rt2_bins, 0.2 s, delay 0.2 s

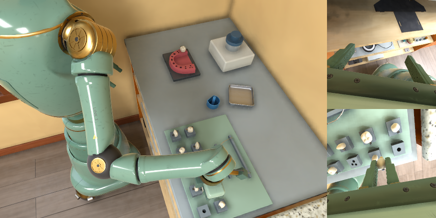R 27 -665 996, -1 -1 -100, -61 -79 1, 18. L 267 32 804, 32 -69 -65, -86 -50 11, 110. Base. Camera -229 -713 1787, 42 36 -83, 64 -77 -1

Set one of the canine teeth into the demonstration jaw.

0 153 152 129 129 129 117 255 128 128 128 128 128 128 0 128 128 128
